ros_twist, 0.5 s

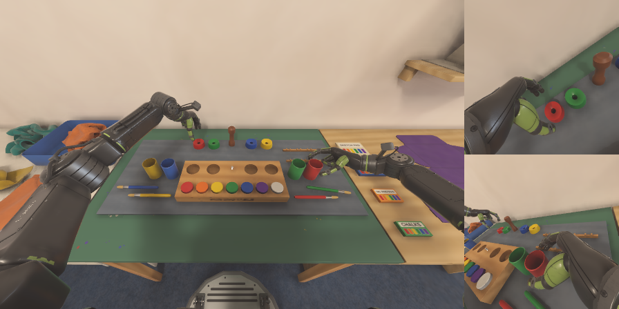R 504 -334 74, -12 85 -51, 99 14 0, 71, tips 15 3 125, 24 89 125, 7 89 125, -10 42 60, -22 41 54. L 686 170 95, -1 -15 -99, -100 10 0, 73, tips 16 -2 125, 24 -90 126, 6 -90 125, -10 -41 60, -22 -40 54. Base. Head 0 45. Camera 105 -2 531, 71 0 -71, 0 -100 0

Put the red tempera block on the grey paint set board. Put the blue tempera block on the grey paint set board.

right_twist: {linear: {x: -0.041, y: 0.128, z: 0.100}, angular: {x: -0.45, y: -0.10, z: 0.10}}
right_gripper: {position: 0.071}
right_thumb: {thumb_x: 0.000, thumb_y: 0.000, thumb_z: 0.000}
right_index: {index_x: 0.000, index_y: 0.000, index_z: 0.000}
right_middle: {middle_x: -0.002, middle_y: -0.003, middle_z: 0.000}
right_ring: {ring_x: 0.000, ring_y: -0.002, ring_z: 0.005}
right_little: {little_x: -0.001, little_y: 0.000, little_z: 0.003}
left_twist: {linear: {x: -0.202, y: -0.005, z: 0.059}, angular: {x: 0.11, y: -0.02, z: -0.18}}
left_gripper: {position: 0.071}
left_thumb: {thumb_x: 0.000, thumb_y: -0.003, thumb_z: 0.000}
left_index: {index_x: 0.000, index_y: 0.002, index_z: 0.000}
left_middle: {middle_x: 0.000, middle_y: 0.000, middle_z: 0.000}
left_ring: {ring_x: -0.001, ring_y: -0.002, ring_z: 0.008}
left_little: {little_x: -0.001, little_y: -0.002, little_z: 0.007}
cmd_vel: {linear: {x: 0.000, y: 0.000}, angular: {z: 0.000}}
head: {pan: 0.00, tilt: 0.00}
